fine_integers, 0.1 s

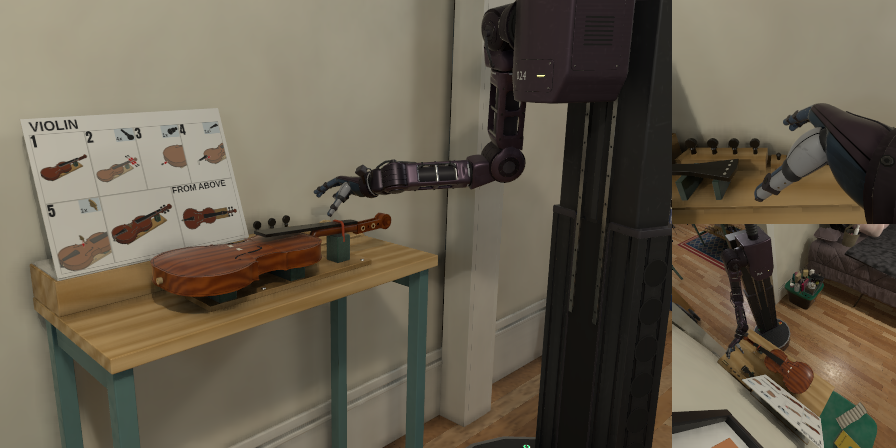R 412 -420 913, 71 -24 -66, 0 -94 34, 81, tips 13 -11 103, 20 89 104, 5 89 105, -9 34 56, -18 33 50. Base. Camera 901 1054 1248, -32 -91 -24, -94 33 -1
41175,-42021,91314,25996,1899,10886,8060,1265,-1058,10322,1986,8895,10430,527,8945,10527,-851,3378,5566,-1787,3309,4961,0,0,0

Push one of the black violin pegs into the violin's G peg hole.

41184,-42025,91312,25984,1902,10906,8060,1253,-1026,10332,1989,8896,10429,480,8947,10526,-861,3309,5631,-1762,3312,4962,1081,-1115,480
